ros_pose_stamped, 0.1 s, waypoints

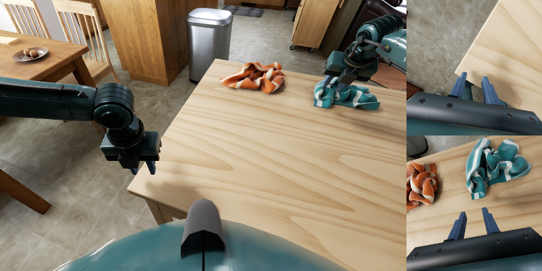R 643 -414 925, 39 -14 -91, -36 -93 -1, 36. L 373 150 861, 4 0 -100, 0 -100 0, 34. Base. Head 0 48. Camera 108 0 1281, 67 0 -74, 0 -100 0
right_pose: {position: {x: 0.6431, y: -0.4140, z: 0.9246}, orientation: {x: 0.961, y: -0.178, z: 0.209, w: 0.036}}
right_gripper: {position: 0.0359}
left_pose: {position: {x: 0.3734, y: 0.1503, z: 0.8611}, orientation: {x: -1.000, y: -0.002, z: -0.019, w: 0.000}}
left_gripper: {position: 0.0345}
base: {forward: 0.0000, left: 0.0000, turn_left: 0.000}
head: {pan: 0.001, tilt: 0.837}

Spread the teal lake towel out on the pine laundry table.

right_pose: {position: {x: 0.6533, y: -0.4179, z: 0.9076}, orientation: {x: 0.963, y: -0.168, z: 0.210, w: 0.035}}
left_pose: {position: {x: 0.3735, y: 0.1507, z: 0.8608}, orientation: {x: -1.000, y: -0.001, z: -0.019, w: -0.002}}
base: {forward: -0.0001, left: 0.0000, turn_left: 0.000}
head: {pan: 0.015, tilt: 0.829}
